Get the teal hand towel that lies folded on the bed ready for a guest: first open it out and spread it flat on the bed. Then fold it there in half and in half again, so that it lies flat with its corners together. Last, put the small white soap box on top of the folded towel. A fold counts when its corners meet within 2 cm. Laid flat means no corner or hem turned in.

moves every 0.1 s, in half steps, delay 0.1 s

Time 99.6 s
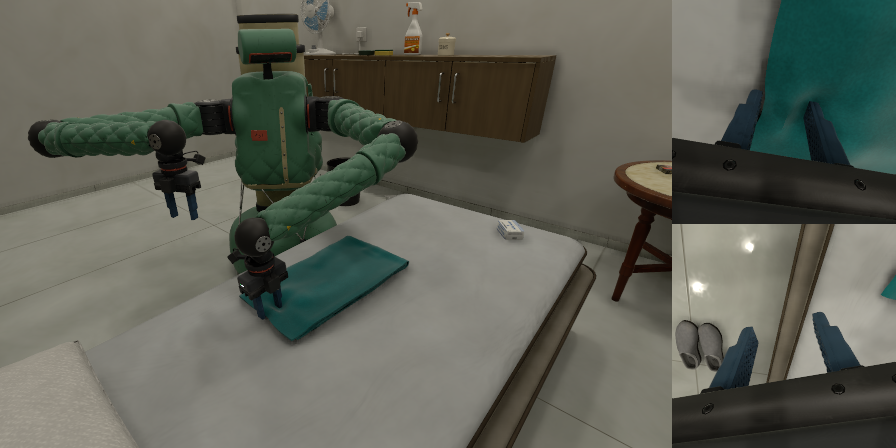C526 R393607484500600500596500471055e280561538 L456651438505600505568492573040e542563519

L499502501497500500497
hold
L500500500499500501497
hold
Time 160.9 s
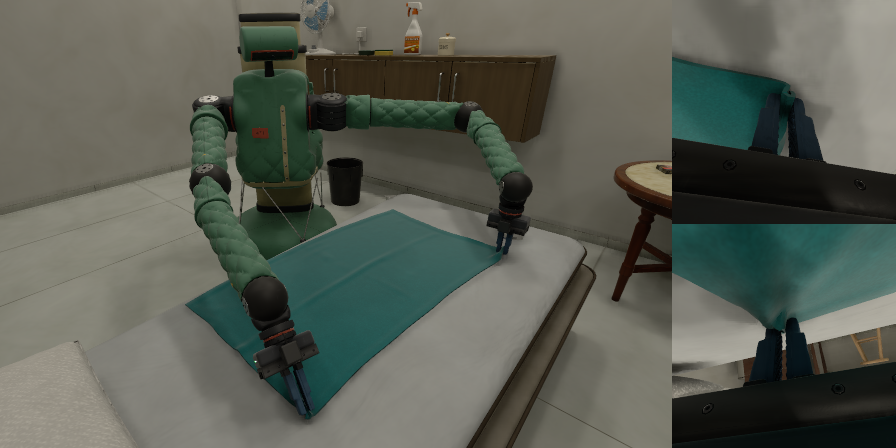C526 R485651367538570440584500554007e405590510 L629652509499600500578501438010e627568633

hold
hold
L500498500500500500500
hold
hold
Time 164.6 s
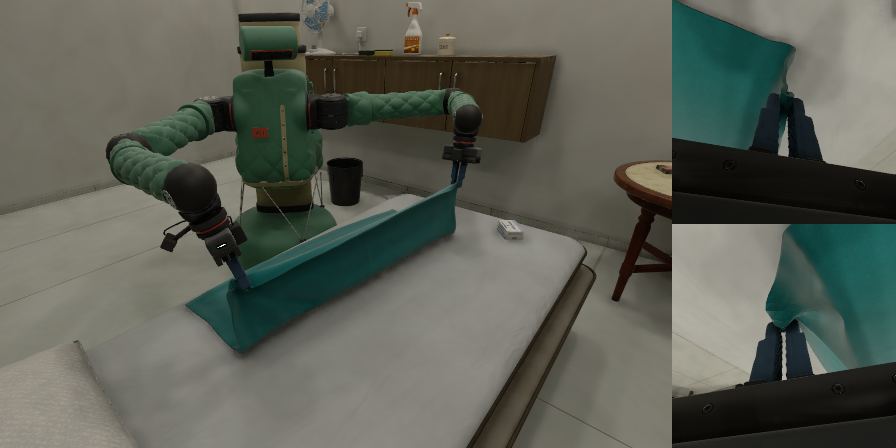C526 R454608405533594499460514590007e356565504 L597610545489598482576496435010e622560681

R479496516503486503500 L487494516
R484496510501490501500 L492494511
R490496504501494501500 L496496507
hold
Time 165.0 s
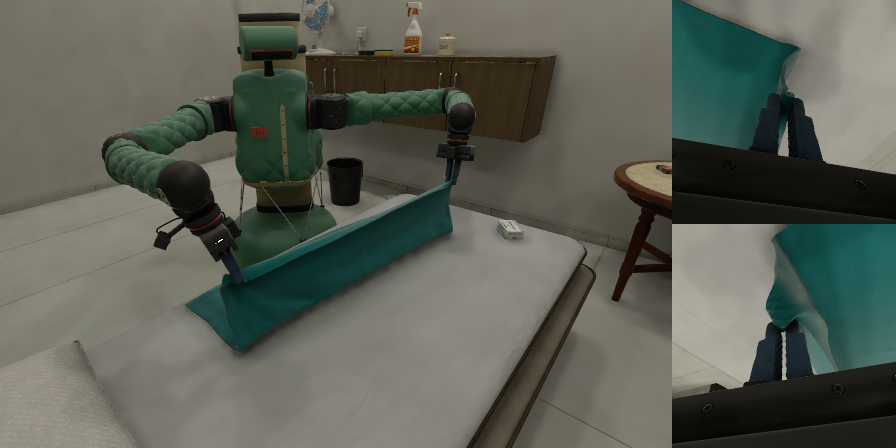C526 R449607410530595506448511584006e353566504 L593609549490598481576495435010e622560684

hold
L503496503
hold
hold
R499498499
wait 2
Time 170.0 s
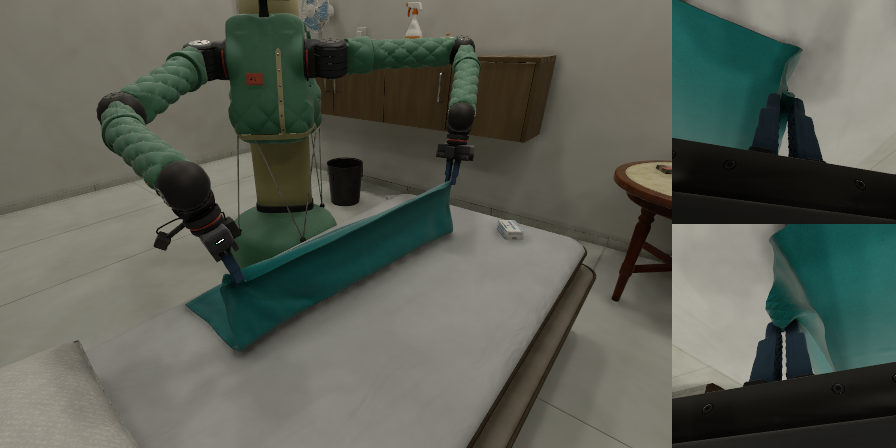C526 R450608410530595507447510584006e356540506 L593609550490598481576496435010e624510676

R480496514497490497500 L490498518496498496500
R476498518496486496500 L487498521497498494500
R472502523497482494500 L480500525497498494500
R467504527496478493500 L476504530494496494500
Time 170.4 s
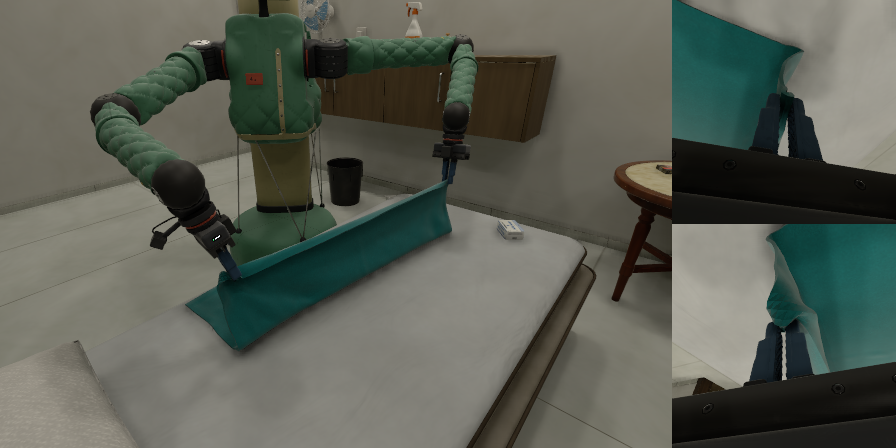C526 R447607413532594508441513580006e350541507 L591610553492597479576492436010e623509679

R465506530496474493500 L473508533493496493500
R460506528494472492500 L472510534494498492500
R462508530494472492500e465514513 L472510531494498492500
R462512532494472492500 L472510531493496490500e499500510
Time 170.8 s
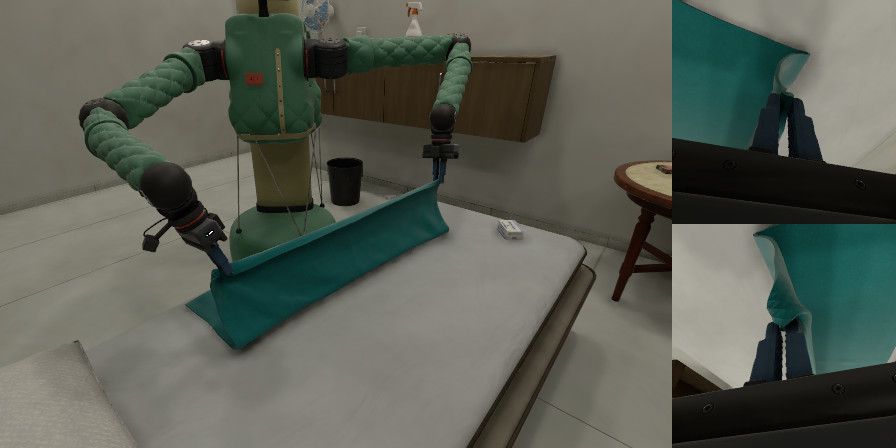C526 R440609420536593511429519568006e340544510 L585612559497596474577485438010e622507683

R460510531494472492500 L473512533493496490500e499504513
R460512531494472492500 L473514535494496492500
R465512530494470492500 L473514535494496492500
R466514528494470492500 L473516535493496490500
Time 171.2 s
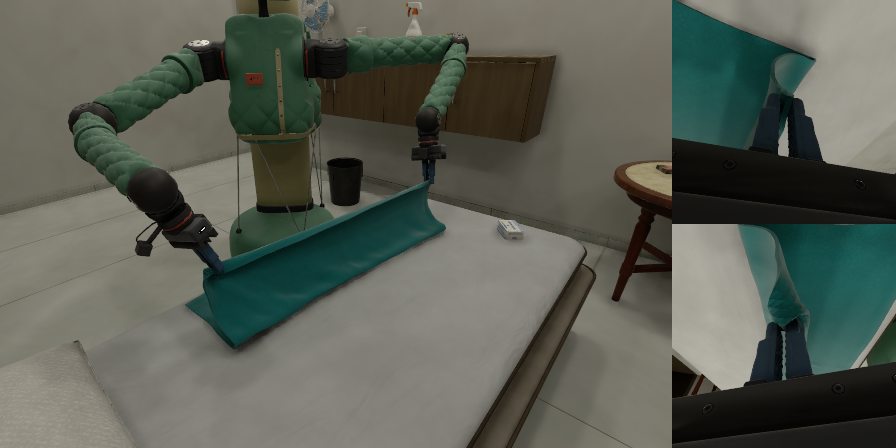C526 R433612427539591516418527551006e329548514 L578615565504595469577477441010e621507687

R465518527492472492500 L473518533493498490500
R462520527490474490500 L475520531494498492500
R463522525490474490500e472520520 L477520531497498492500
R465524524490474490500e475516517 L479524530497496492500e507512484
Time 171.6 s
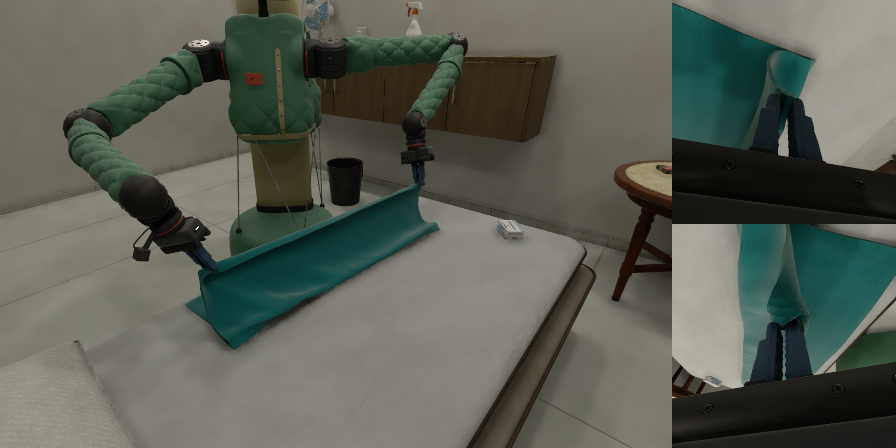C526 R426616434542589519412535532006e321552518 L572619571510593464577470443010e620507688

R466528523490474490500 L482528527497496492500e507518482
R466532520490476490500 L480534525496498490500
R467530518490476490500 L479534527494498492500
R467532518490476493500 L480532528496496493500
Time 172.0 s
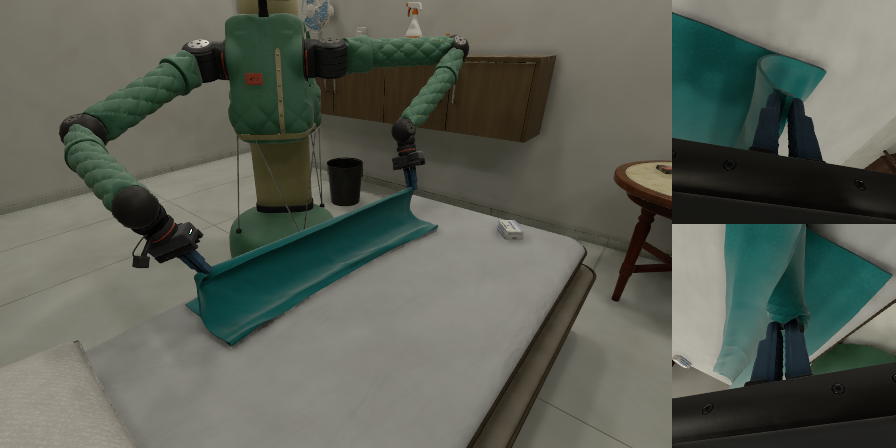C526 R420623439546586522411544512005e315557523 L567625576516591461575463446010e621510685

R467532518489476492500 L483532525497496492500e514510452
R469536517490476490500 L483532523497498492500e514506435
R467538516492480492500 L483534523497496492500e516506425
R470538516492484492500 L484536524497496492500e514512426
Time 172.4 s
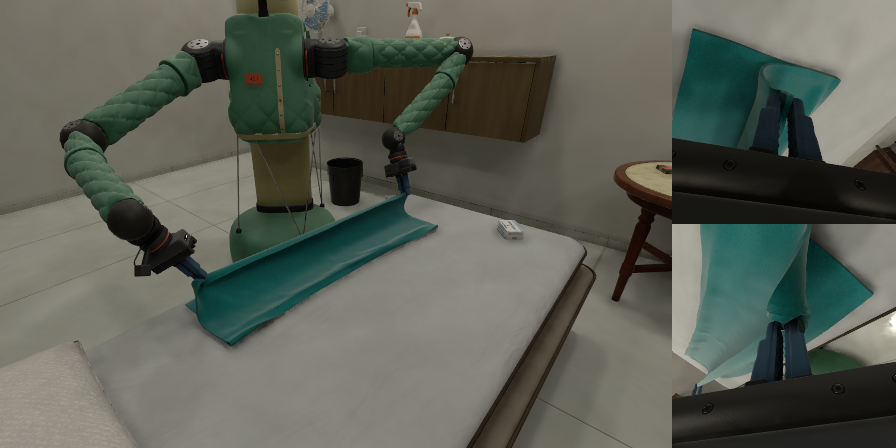C526 R416629444547585524413550496005e310562527 L563631580520588458575458448010e624511676

R473536513490486493500 L489534523497496492500e513518434
R477534511492486494500 L491530520499496493500e511518441
R482528510493488496500 L493526518500498494500e507518451
R484524507494492497500 L492520517499498496500e504518456
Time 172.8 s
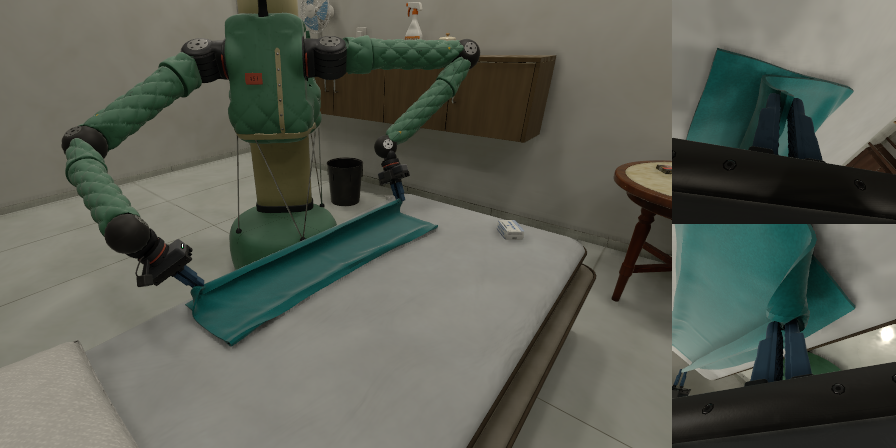C526 R411638448550582526418555483005e307567531 L559639584525586456573453451009e626514663

R486518503494494497500 L494514514499498496500
R486512500496496499500 L499510510
L503506506500498497500
hold
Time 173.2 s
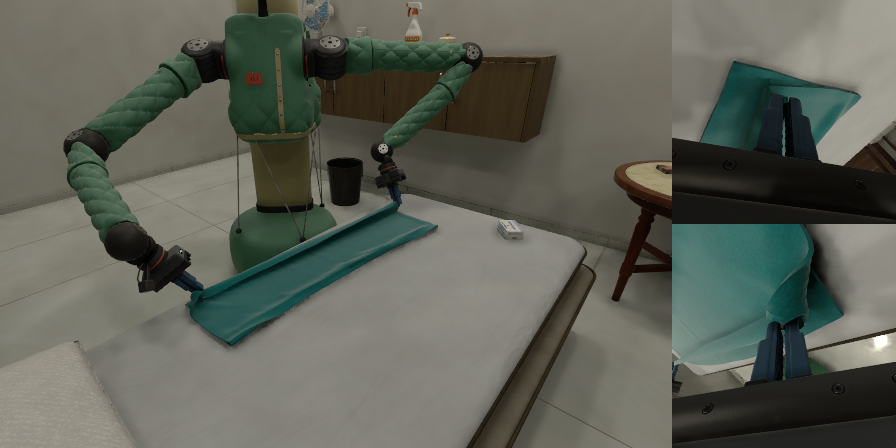C526 R409643450551581527421557477005e307569533 L557643586528585455573451452005e627517657

hold
L501498504501500499490
hold
hold
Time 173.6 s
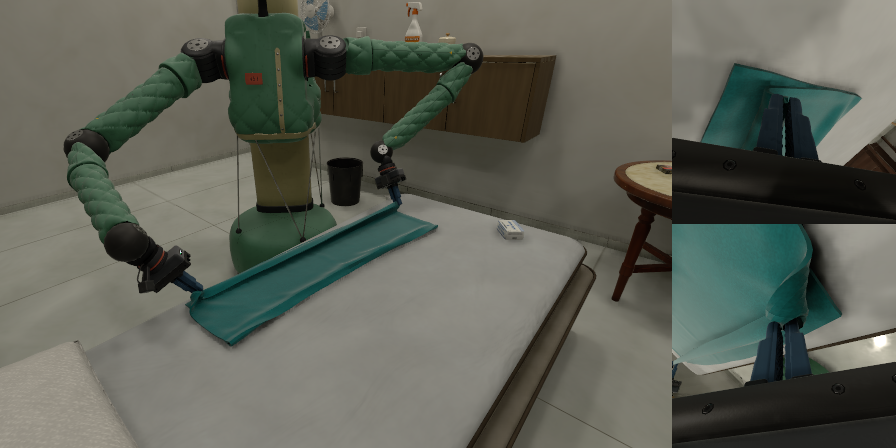C526 R409644450551581527422557476005e307569533 L557644586528585455572450452005e627517656

R497492494 L504494501
R501486490500504503500 L507490499
R506480486501506504500 L510484496501498501500
R508474483501508504500 L513478493
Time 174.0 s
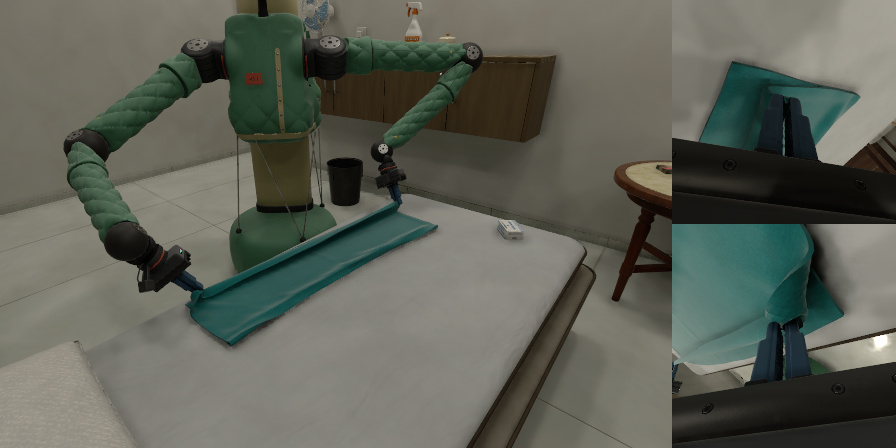C526 R410642449551582527421557477005e307569532 L558643586528585455572450452004e627516657

R514466480503512506500 L517472489503500500500
R517460477504514507500 L520466483504502501500
R517458475504514507500e524478476 L520462480
R518454470504516507500e524470473 L518458479503500503500
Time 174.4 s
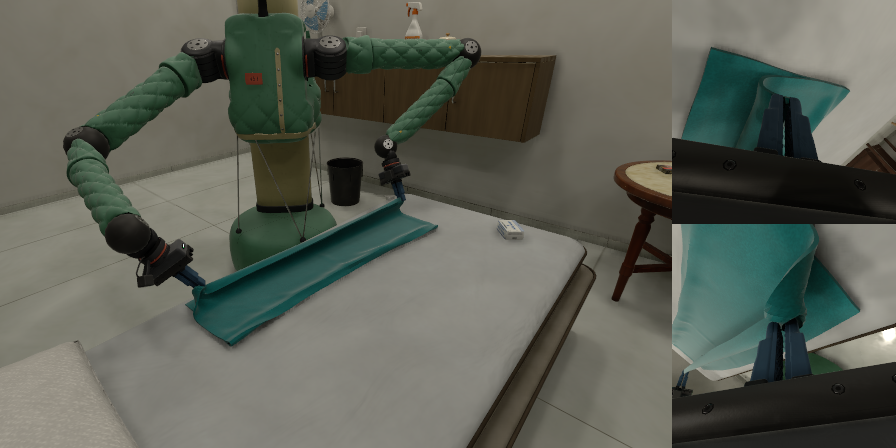C526 R413636446550582526418555485005e310566530 L561637582527586456573453451004e626512663

R521456470503518508500e527474473 L520456480503500503500
R524456473504518510500 L523454480503500503500
R523456475506516508500 L524454479503500503500
R521454473504516507500 L524456479503502503500
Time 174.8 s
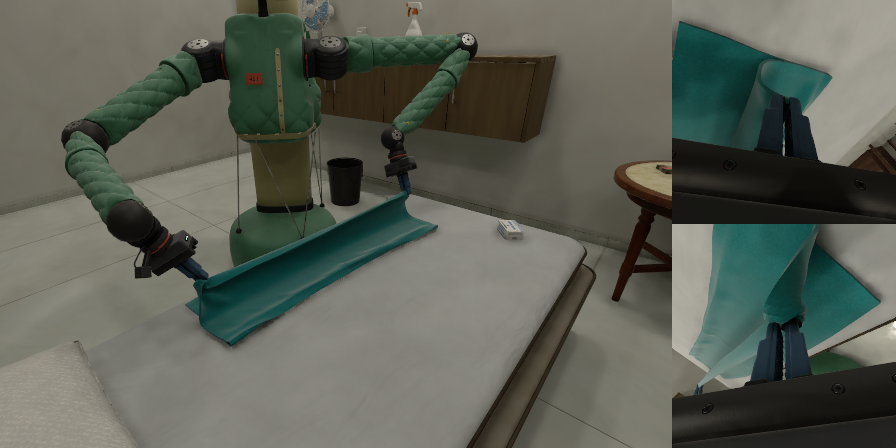C526 R418627441549584524414551497005e314560525 L565628577524587458574455450004e624507672

R523454475504518507500 L523458480504502501500
R524456476506518508500 L523460480504500501500
R524454473506518508500 L524458479503500503500
R523456472506518508500e540474475 L525458477503500503500
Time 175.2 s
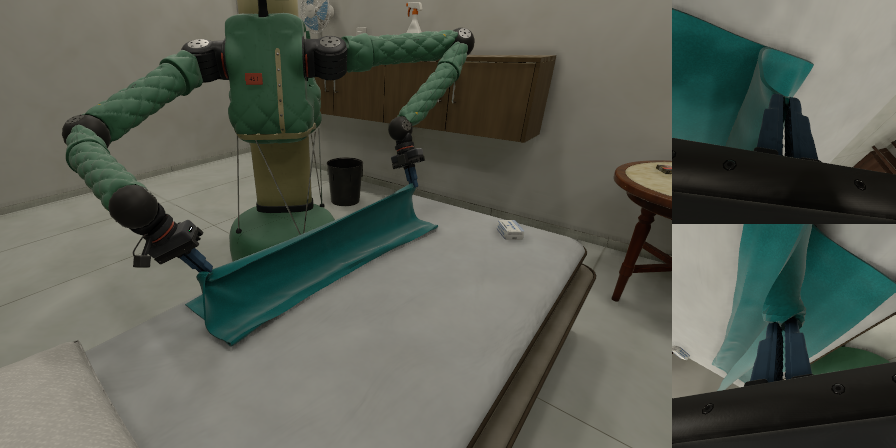C526 R424618436547586522412546510005e319556521 L569620573522589460575458448004e623503678

R524456473506518508500e540468475 L524456476504500504500
R523456475504520510500 L521456476504500504500
R523456477504520510500 L523454477504502504500
R524456479504520510500 L524452479506502506500
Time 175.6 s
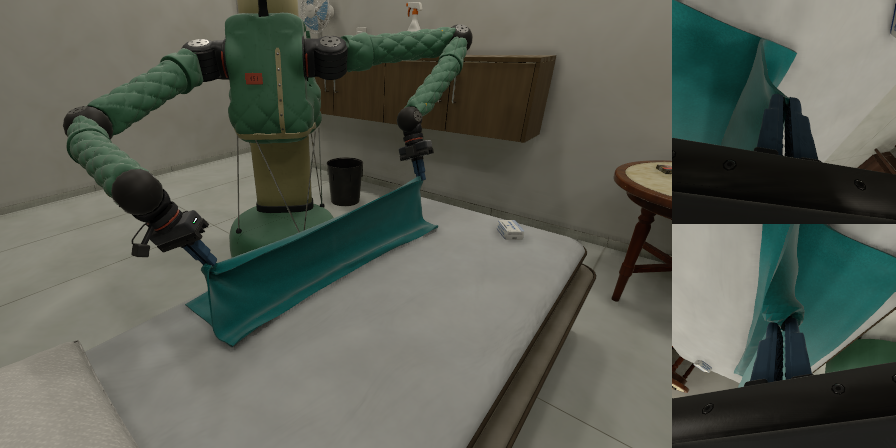C526 R429610430544588520411540524005e325549516 L574611567519591462576462447004e622500681

R523454477503520508500 L523454477506500506500
R521456479503518508500 L520458477504500504500e501506501
R524460476504520510500 L523460477506500506500
R527460473504522510500 L527460476506500506500
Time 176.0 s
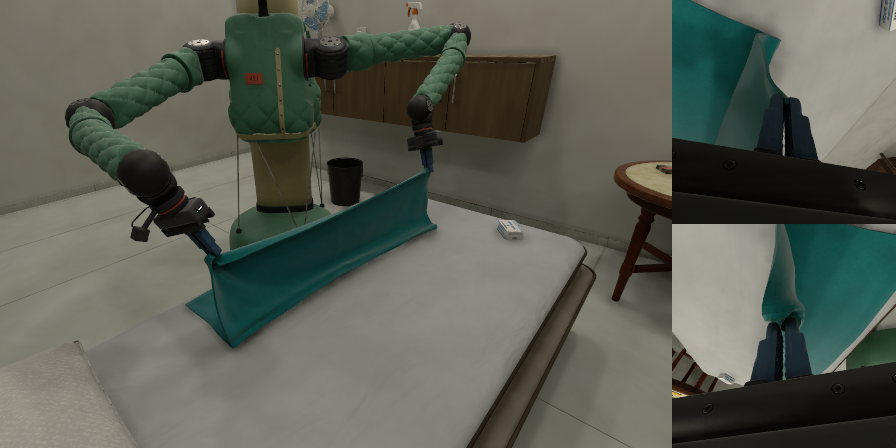C526 R435601425541590516413533537005e330543513 L579602562515593466577467445004e621498684

R528468469504522513500 L528470475506500506500
R528478466504524513500e566472479 L530480473506500506500
R530490467504526510500e569480479 L530488470506502508500
R530496467504528510500e568488486 L530496470508502508500
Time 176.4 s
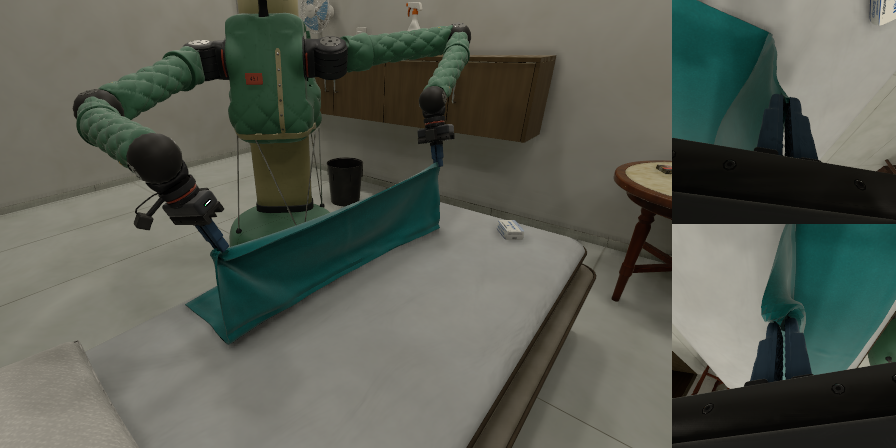C526 R441595418536592514419524553005e341537508 L585596556510595470578474443004e621499683

R530504470504526510500e572492487 L530502470508500508500
R528506472503524508500 L528506475507500507500
R527506476501520507500 L524506476506500506500
R523506480500516506500 L520506480504500504500
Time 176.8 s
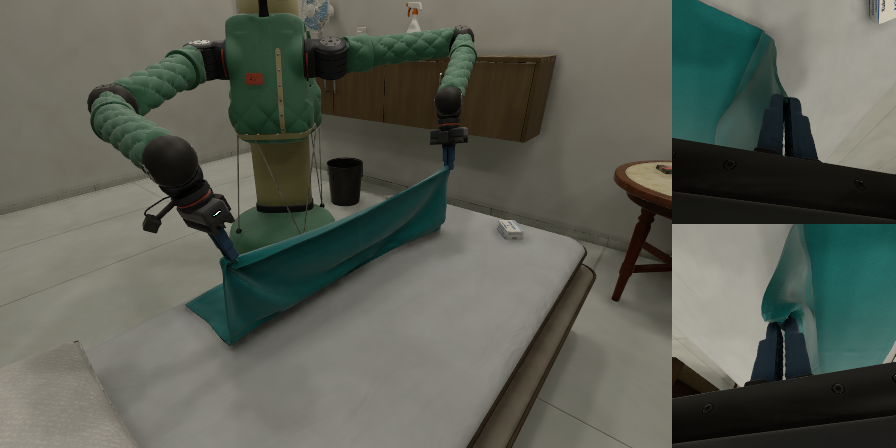C526 R448596411532594511429516569005e353534506 L592597550504597476579482441004e623501678

R514508486501512504500 L514506486504500501500
R508506492500508503500 L508504492503500503500
R501502496499506501500 L504500496501500501500
hold
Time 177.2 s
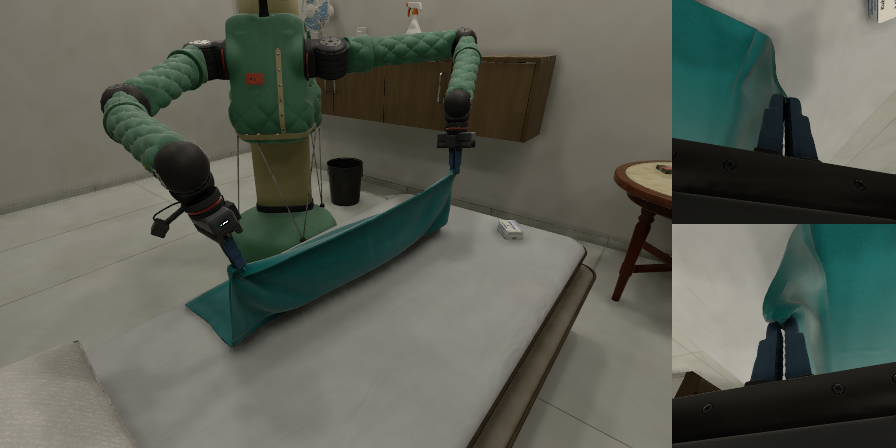C526 R452598407529595509435513575005e361534505 L595599546501598479579486441004e624503673

hold
hold
hold
hold
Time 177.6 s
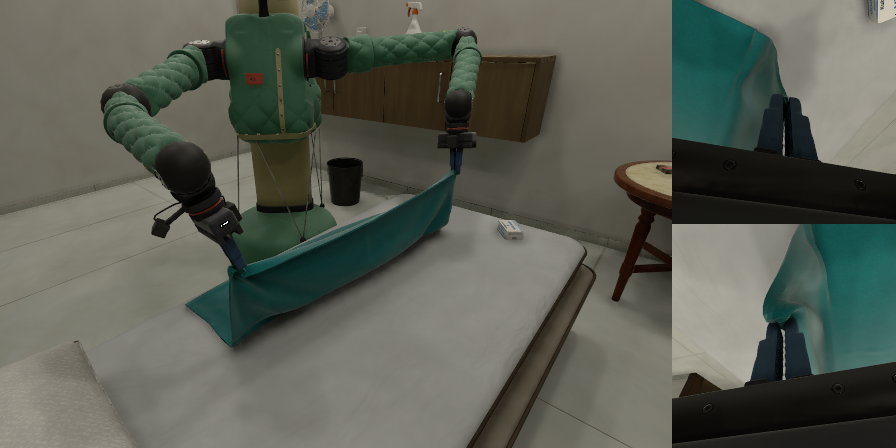C526 R452598407529595508436513576005e361534505 L596599546501598479579486441004e624503673

hold
hold
R497496500
hold
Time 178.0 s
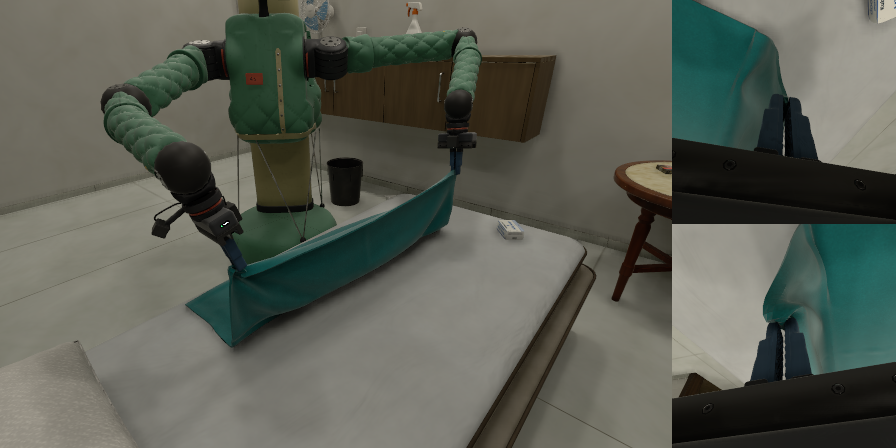C526 R452598407529595508436513576005e361534505 L596599546501598479579486441004e624503673

hold
hold
hold
hold
